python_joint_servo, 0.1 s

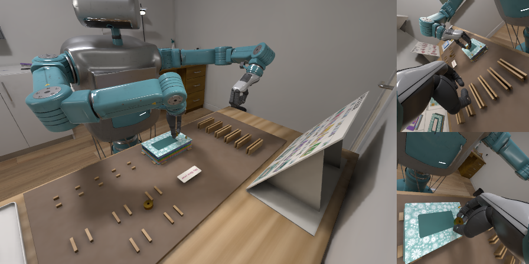R joints 98 16 -78 80 116 -85 -68, 482 1 884, 0 -1 -100, -65 76 0, 17, tips 16 30 125, 24 63 126, 6 61 125. L joints 111 50 -86 76 124 -82 -64, 572 257 942, 0 0 -100, -1 100 0, 2, tips 18 -35 106, 18 -59 108, 6 -44 74. Torso joints 174. Base. Camera 932 -350 1230, -59 62 -52, 71 70 4
right.servo_j([1.714, 0.282, -1.363, 1.388, 2.025, -1.479, -1.178])
right.gripper.move(0.017)
right.move_thumb(0.016, 0.030, 0.125)
right.move_index(0.024, 0.063, 0.126)
right.move_middle(0.006, 0.061, 0.125)
left.servo_j([1.931, 0.878, -1.505, 1.320, 2.171, -1.430, -1.111])
left.gripper.move(0.002)
left.move_thumb(0.018, -0.035, 0.106)
left.move_index(0.018, -0.059, 0.108)
left.move_middle(0.006, -0.044, 0.074)
torso.move(0.174)
base.move(0.000, 0.000, 0.000)

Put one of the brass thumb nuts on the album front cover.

right.servo_j([1.704, 0.204, -1.360, 1.394, 2.033, -1.523, -1.238])
right.gripper.move(0.002)
right.move_thumb(0.017, 0.042, 0.121)
right.move_index(0.023, 0.055, 0.123)
right.move_middle(0.006, 0.056, 0.123)
left.move_index(0.018, -0.060, 0.108)
